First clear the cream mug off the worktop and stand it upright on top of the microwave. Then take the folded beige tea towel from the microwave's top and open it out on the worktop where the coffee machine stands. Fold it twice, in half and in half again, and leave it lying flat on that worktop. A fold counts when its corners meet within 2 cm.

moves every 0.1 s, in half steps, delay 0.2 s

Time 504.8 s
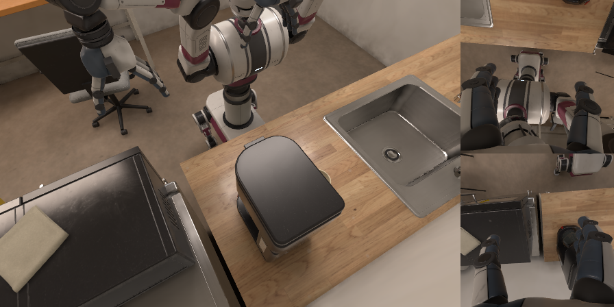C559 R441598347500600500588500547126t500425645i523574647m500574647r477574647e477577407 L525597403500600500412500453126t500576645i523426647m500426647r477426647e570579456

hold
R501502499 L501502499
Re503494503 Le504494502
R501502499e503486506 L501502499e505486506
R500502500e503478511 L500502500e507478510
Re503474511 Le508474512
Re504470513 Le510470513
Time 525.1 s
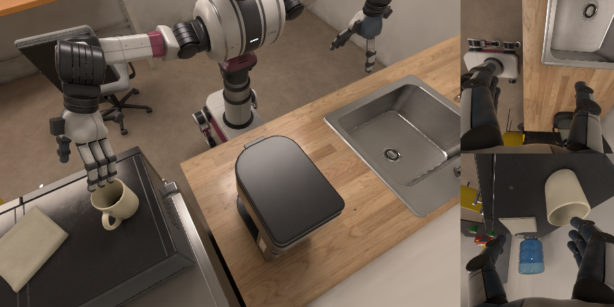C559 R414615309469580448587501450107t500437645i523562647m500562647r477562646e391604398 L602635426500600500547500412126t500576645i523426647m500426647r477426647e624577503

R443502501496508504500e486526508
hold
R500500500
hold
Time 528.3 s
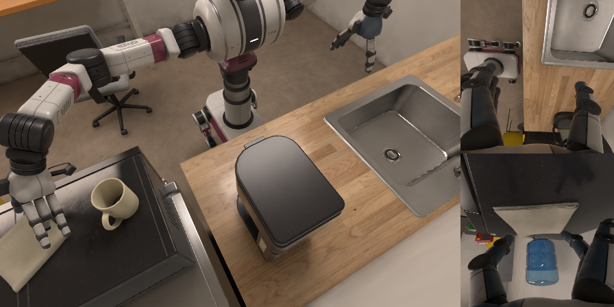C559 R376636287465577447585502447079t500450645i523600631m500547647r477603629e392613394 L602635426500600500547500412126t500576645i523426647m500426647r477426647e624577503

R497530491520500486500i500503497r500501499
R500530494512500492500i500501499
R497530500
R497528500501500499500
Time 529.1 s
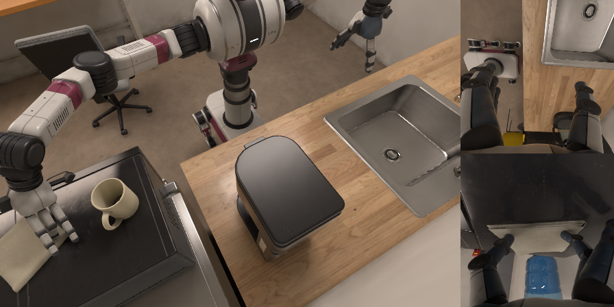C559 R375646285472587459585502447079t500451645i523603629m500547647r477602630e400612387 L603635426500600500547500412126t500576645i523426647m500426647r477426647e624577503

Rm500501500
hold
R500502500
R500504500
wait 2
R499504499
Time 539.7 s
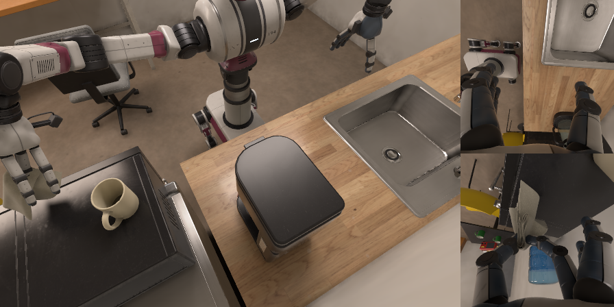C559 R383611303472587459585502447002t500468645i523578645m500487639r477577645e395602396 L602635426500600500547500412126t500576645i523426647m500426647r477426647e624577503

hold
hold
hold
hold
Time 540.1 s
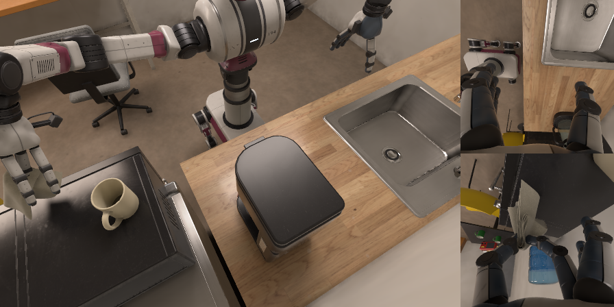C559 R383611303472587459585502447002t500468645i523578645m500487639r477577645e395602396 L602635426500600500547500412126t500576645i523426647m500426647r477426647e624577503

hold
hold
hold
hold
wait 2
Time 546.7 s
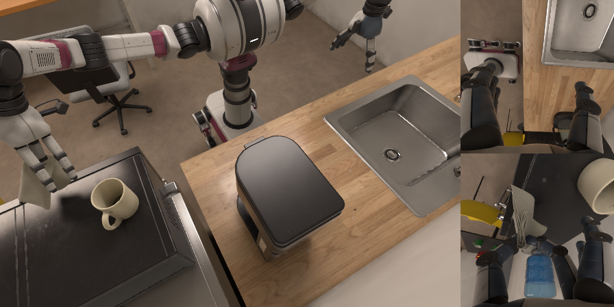C559 R390611310480593468587502450002t500468645i523578645m500487639r477577645e396600395 L602635426500600500547500412126t500576645i523426647m500426647r477426647e624577503

R566502556532488481500e514450520
R571502554527484485500e511456523
R579506552517474492500e497480520
R586510548507466496500
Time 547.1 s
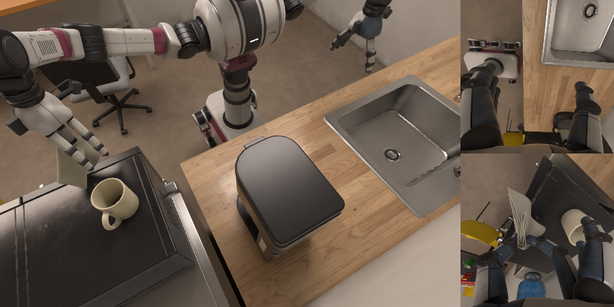C559 R404612323494599490590501457002t500468645i523578645m500487639r477577645e399593397 L602635426500600500547500412126t500576645i523426647m500426647r477426647e624577503

R592514545503462497500
R595514545503460497500
R595516542503460497500
R595520542500462497500
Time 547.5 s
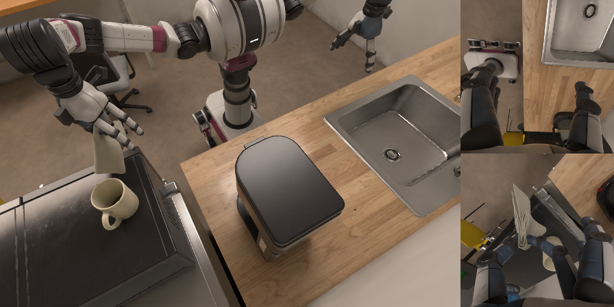C559 R424614334499600499598501480002t500468645i523578645m500487639r477577645e397591401 L602635426500600500547500412126t500576645i523426647m500426647r477426647e624577503

R594526544500464497500
R592530545501468499500e509500489
R594538546501472499500
R594546546501478499500
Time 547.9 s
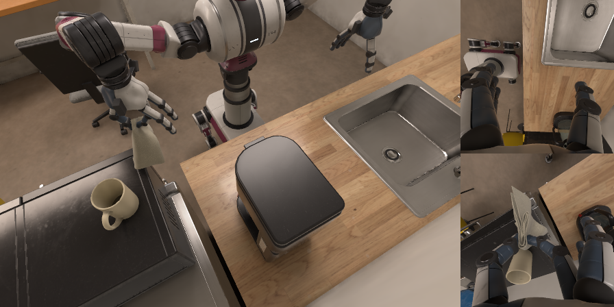C559 R444618344499600499600501508002t500468645i523578645m500487639r477577645e398590401 L602635426500600500547500412126t500576645i523426647m500426647r477426647e624577503

R592550548501480499500
R592550551501480499500
R589552551500480497500
R591552549500480497500e537490478
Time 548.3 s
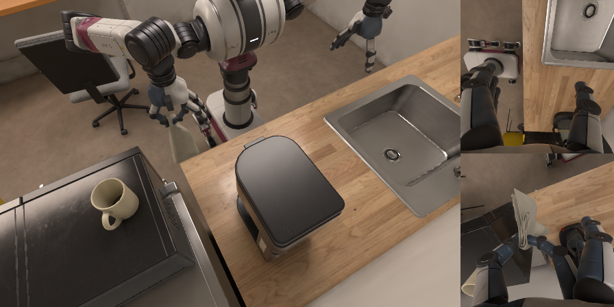C559 R464627353498600500597502526002t500468645i523578645m500487639r477577645e402588398 L602635426500600500547500412126t500576645i523426647m500426647r477426647e624577503

R592552548501480499500
R594552546501482499500
R595550545500484497500
R596548541500490497500
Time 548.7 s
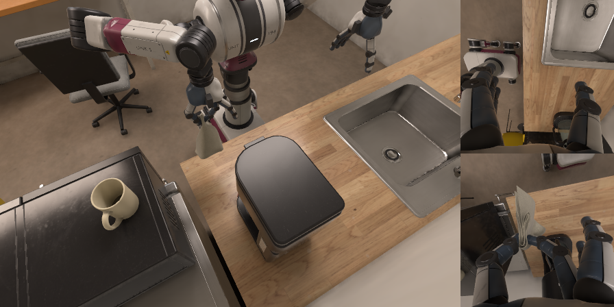C559 R483638364498600499592502539002t500468645i523578645m500487639r477577645e411584394 L602635426500600500547500412126t500576645i523426647m500426647r477426647e624577503

R598546537501494499500
R601544534e593488476
R602544533e595494479
R604542531e600498483
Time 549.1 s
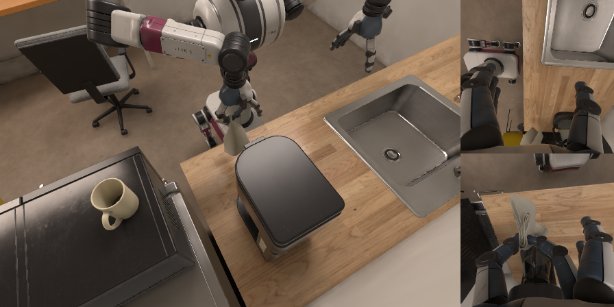C559 R500647371497600499589503546002t500468645i523578645m500487639r477577645e428578390 L602635426500600500547500412126t500576645i523426647m500426647r477426647e624577503

R606540518
R607538503
R605536480
R597536466
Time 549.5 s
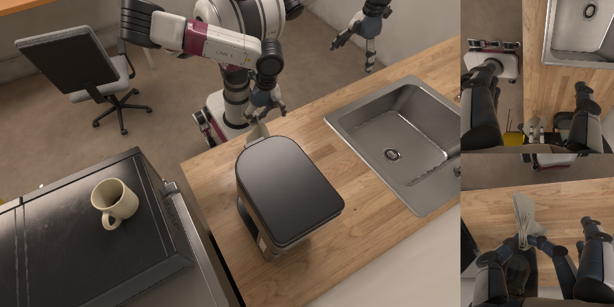C559 R525657378497600500588503547002t500468645i523578645m500487639r477577645e450578386 L602635426500600500547500412126t500576645i523426647m500426647r477426647e624577503

R571550474
R541566494e541536486
R509572516e515526486
R488570534e503514492
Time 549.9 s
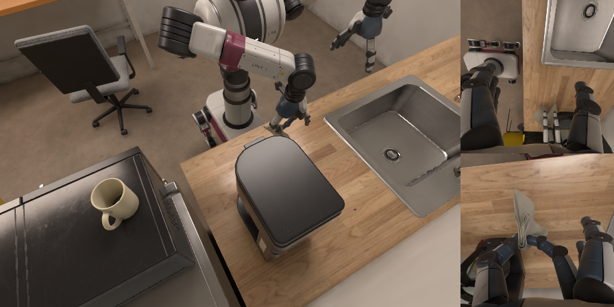C559 R544666373497600500588502547002t500468645i523578645m500487639r477577645e471584384 L603635426500600500547500412126t500576645i523426647m500426647r477426647e624577503

R479564542e499506496
R478558543e499506496
R476554542
R476554545
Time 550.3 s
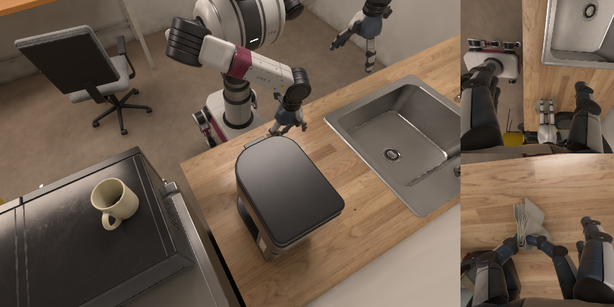C559 R544679378498600500588502547002t500468645i523578645m500487640r477577645e473588381 L602635426500600500547500412126t500576645i523426647m500426647r477426647e624577503

R479548542
R481542535
R484536529
R488528522
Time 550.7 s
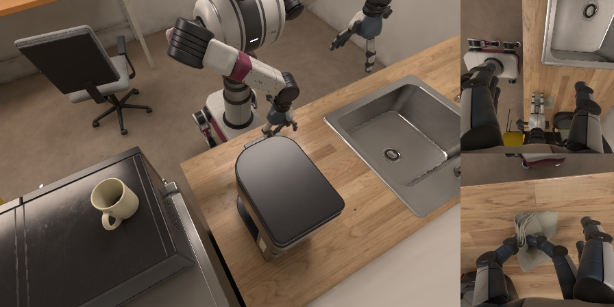C559 R539692388498600499588502547002t500468645i523578645m500487640r477577645e475589382 L602635426500600500547500412126t500576645i523426647m500426647r477426647e624577503

R493516513
hold
hold
hold
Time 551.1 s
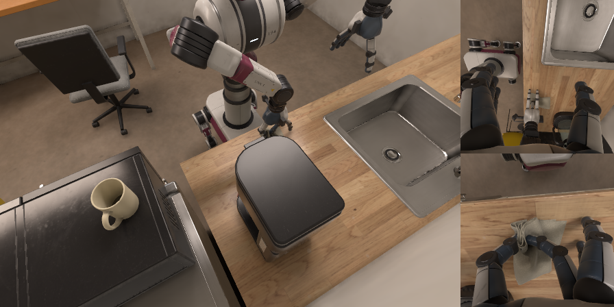C559 R536698393498600499588502547002t500468645i523578645m500487639r477577645e477589382 L602635426500600500547500412126t500576645i523426647m500426647r477426647e624577503

R499472493
R495444486e462480500
R492432480e453478500
R491432479
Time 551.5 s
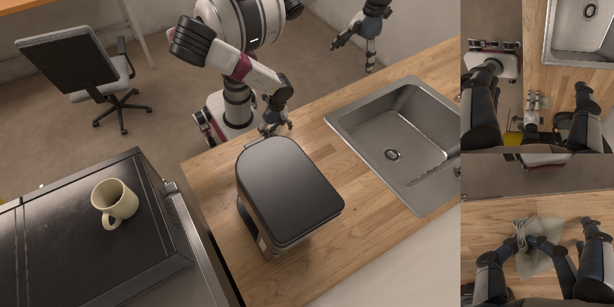C559 R536694392498600500588502547002t500468645i523578645m500487640r477577645e476588382 L603636426500600500547500412126t500576645i523426647m500426647r477426647e624577503

R489434474496500507500
R488438470493500515500
R485442467490500521500
R483444464488500522500
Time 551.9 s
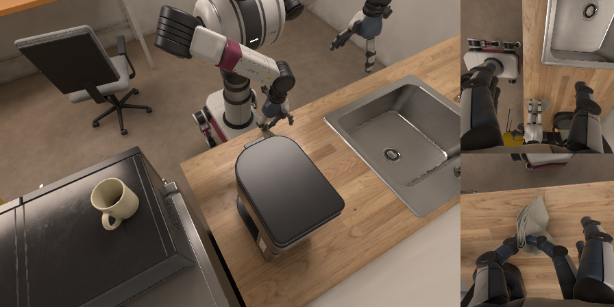C559 R534680387496600498588505547002t500468645i523578645m500487640r477577645e467583384 L602635426500600500547500412126t500576645i523426647m500426647r477426647e624577503

R481444463488500522500e511480520
R483448464490500521500e514484517
R489468477491500514500e510490510
Re505496506
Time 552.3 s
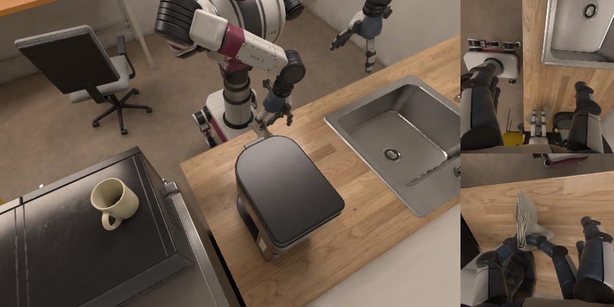C559 R529668379480598490586522546002t500468645i523578645m500487639r477577645e469577388 L602635426500600500547500412126t500576645i523426647m500426647r477426647e624577503

hold
hold
hold
hold
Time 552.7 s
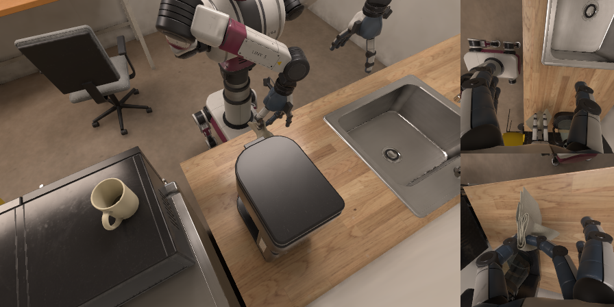C559 R528665377476596487585527545002t500468645i523578645m500487639r477577645e470576390 L602636426500600500547500412126t500576645i523426647m500426647r477426647e624577503

R500500500
hold
hold
hold
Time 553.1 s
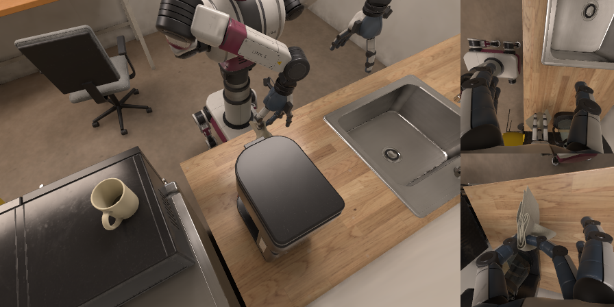C559 R528665377476596487585527545002t500468645i523578645m500487639r477577645e470576390 L602635426500600500547500412126t500576645i523426647m500426647r477426647e624577503

hold
hold
hold
hold
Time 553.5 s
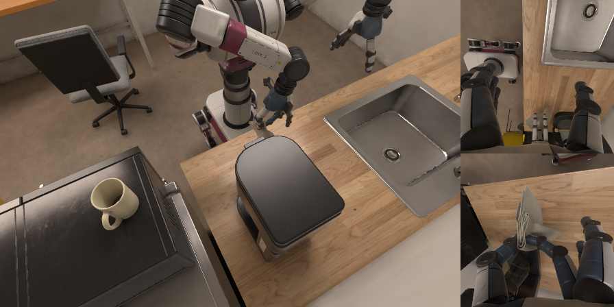C559 R528665377476596487585527545002t500468645i523578645m500487639r477577645e470576390 L602635426500600500547500412126t500576645i523426647m500426647r477426647e624577503

hold
hold
hold
hold
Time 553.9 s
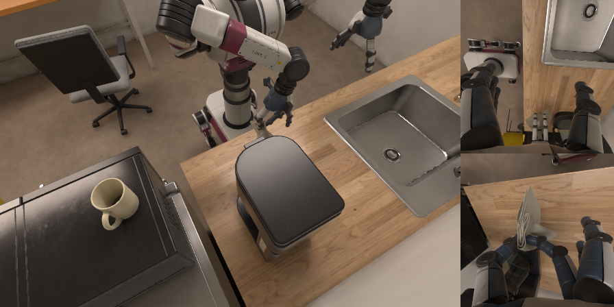C559 R528665377476596487585527545002t500468645i523578645m500487639r477577645e470576390 L602635426500600500547500412126t500576645i523426647m500426647r477426647e624577503

hold
hold
hold
hold
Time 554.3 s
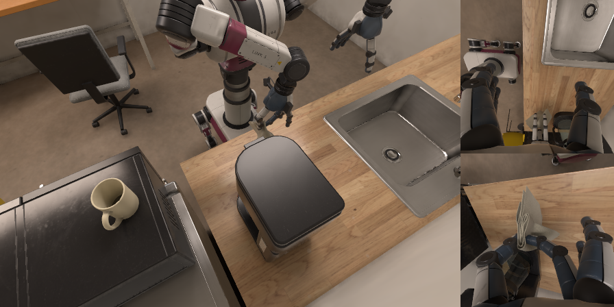C559 R528665377476596487585527545002t500468645i523578645m500487639r477577645e470576390 L602635426500600500547500412126t500576645i523426647m500426647r477426647e624577503

hold
hold
hold
hold
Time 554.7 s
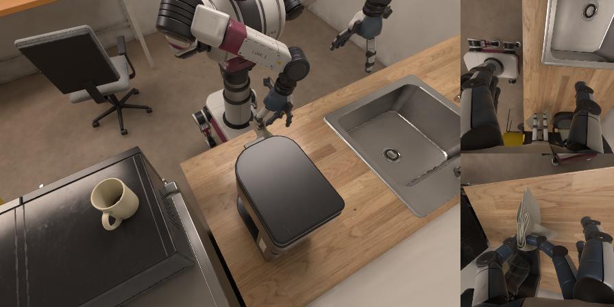C559 R528665377476596487585527545002t500468645i523578645m500487639r477577645e470576390 L602635426500600500547500412126t500576645i523426647m500426647r477426647e624577503

hold
hold
hold
hold
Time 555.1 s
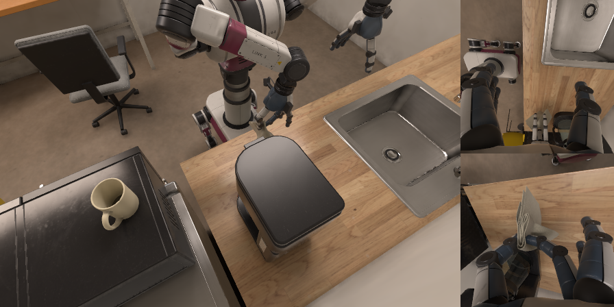C559 R528665377476596487585527545002t500468645i523578645m500487639r477577645e470576390 L602635426500600500547500412126t500576645i523426647m500426647r477426647e624577503

hold
hold
hold
hold
hold
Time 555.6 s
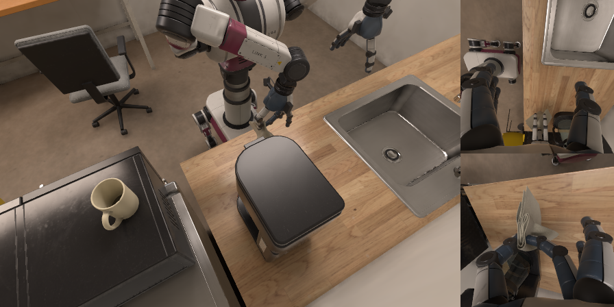C559 R528665377476596487585527545002t500468645i523578645m500487639r477577645e470576390 L602635426500600500547500412126t500576645i523426647m500426647r477426647e624577503

R473514495
R448530491
R444542496
R462546503
R495548515
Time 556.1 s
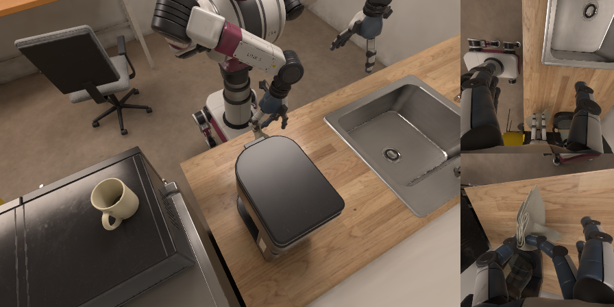C559 R523668376476596487585527545002t500468645i523578645m500487639r477577645e466576389 L603635426500600500547500412126t500576645i523426647m500426647r477426647e624577503

R522546523e538520491
R533542529503500497500
R537542531504500493500
R537542531506500492500
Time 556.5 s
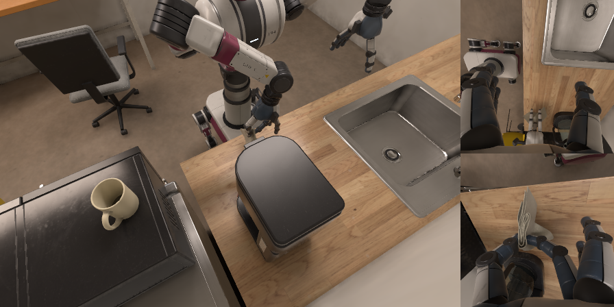C559 R520678379476596487585527545002t500468645i523578645m500487639r477577645e468579387 L602635426500600500547500412126t500576645i523426647m500426647r477426647e624577503

R536540529505500490500
R536538529506500489500
R533536529507500485500
R530534529510500482500e500524483
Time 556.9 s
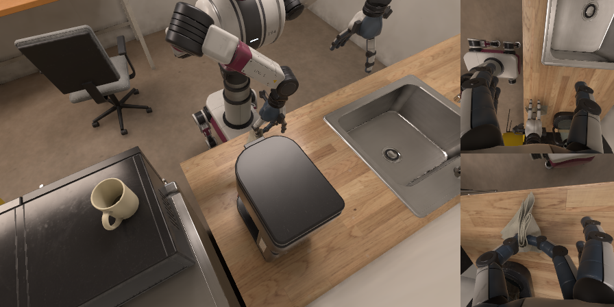C559 R528686385480598490586522546002t500468645i523578645m500487639r477577645e476583386 L602635426500600500547500412126t500576645i523426647m500426647r477426647e624577503

R528530526509500480500e496526482
R522530520509500483500
R514528515507500487500
R507516507
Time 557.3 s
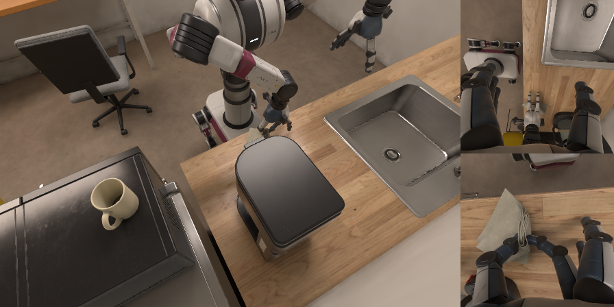C559 R535694391491599496588510546002t500468645i523578645m500487640r477577645e478588383 L602635426500600500547500412126t500576645i523426647m500426647r477426647e624577503

hold
R501502501
hold
R500500500
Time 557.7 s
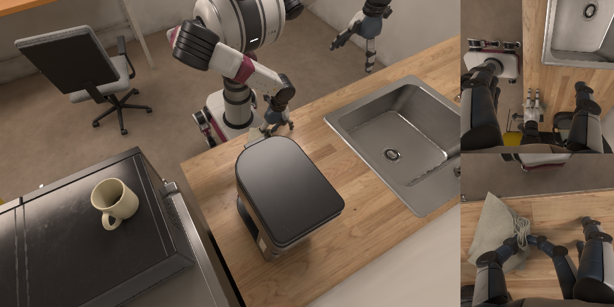C559 R538698393498600499588502547002t500468644i523578645m500488640r477577645e478590381 L602635426500600500547500412126t500576645i523426647m500426647r477426647e624577503

R497486491
R493470481501498499500
R485474473501488499500
R477492467500476500500
R473508465500472500500
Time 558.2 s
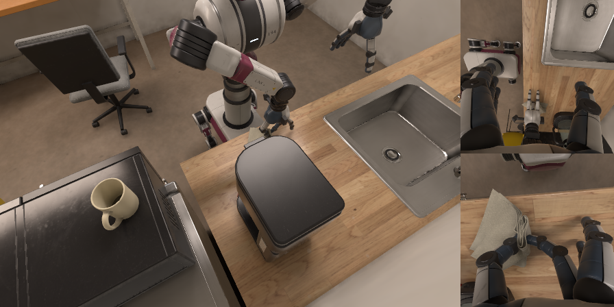C559 R537695392499600500588501547002t500468644i523578645m500488640r477577645e475589381 L603635426500600500547500412126t500576645i523426647m500426647r477426647e624577503

R473514468500474500500
R475518474
R479522481
R488516490499498501500e492514491
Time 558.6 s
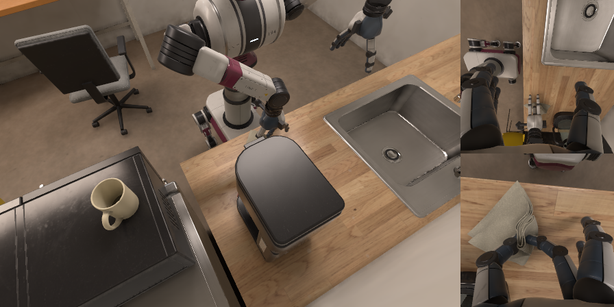C559 R532695385499600500578501562002t500468644i523578645m500488640r477577645e468591378 L603635426500600500547500412126t500576645i523426647m500426647r477426647e624577503

Re496506496
hold
hold
hold
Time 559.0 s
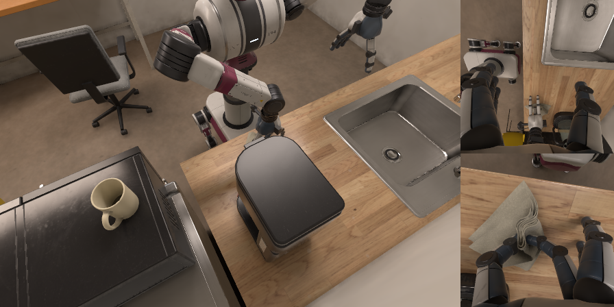C559 R529698382499600500576501564002t500468644i523578645m500488640r477577645e466593377 L602635426500600500547500412126t500576645i523426647m500426647r477426647e624577503

hold
R501502499
hold
hold
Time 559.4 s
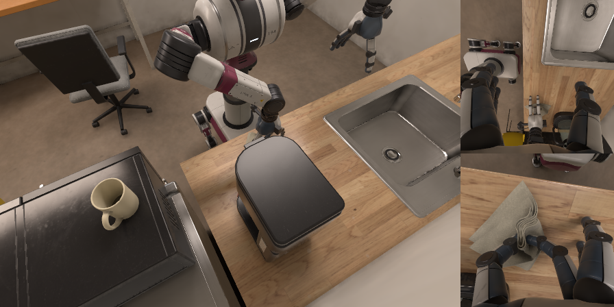C559 R529698382498600499577502564002t500468644i523578645m500488640r477577645e466593377 L602635426500600500547500412126t500576645i523426647m500426647r477426647e624577503

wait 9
R501502501
R503502503t500507498i500505497m500503500r500505498
R506500503t500493501i500513493m500533509r500513493
R507500504t500481501i500517490m500554509r500519489
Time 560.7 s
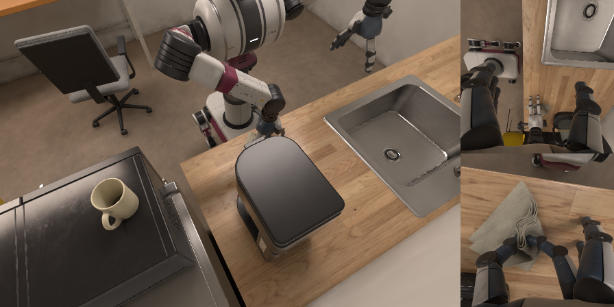C559 R529698382498600499577502564002t500468644i523578645m500488640r477577645e466593377 L602635426500600500547500412126t500576645i523426647m500426647r477426647e624577503

Rt500478501m500558505
R504502504t500483500i500513491m500549497r500513491
R504504504i500510492m500539494r500509493
R507502504m500527493
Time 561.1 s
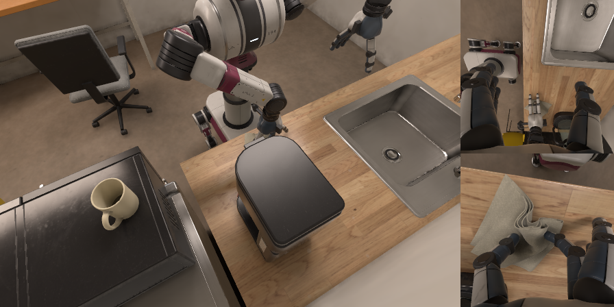C559 R530698383499600499576502564054t500456646i523593637m500527648r477594636e467593377 L602635426500600500547500412126t500576645i523426647m500426647r477426647e624577503

R507500504
R504500504m500495502r500501499
R504500504m500486505
R504500504t500504500m500485505
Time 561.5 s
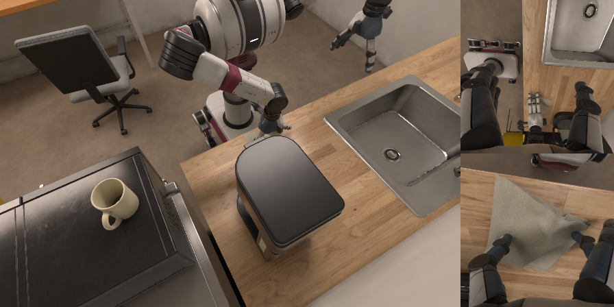C559 R532698384498600499576502564101t500448645i523602630m500566642r477602629e469593377 L603635426500600500547500412126t500576645i523426647m500426647r477426647e624577503

R504500504t500509500i500496503m500483503r500498502
R504500504t500515500i500494505m500478501r500495504
R504502504t500517499i500494505m500474499r500493506
R506502503i500494505m500481499r500493506
